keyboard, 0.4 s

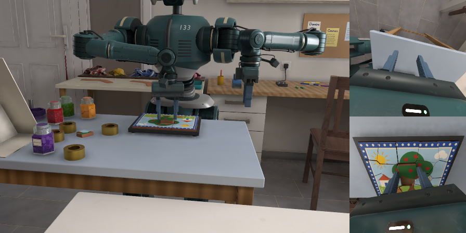R -22 296 1073, 0 100 0, -100 0 -10, 47. L 252 230 1038, 0 100 0, -12 0 -99, 50. Base. Camera 343, 0 27 96, 100 -2 0

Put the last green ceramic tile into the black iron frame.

R> f8 x5
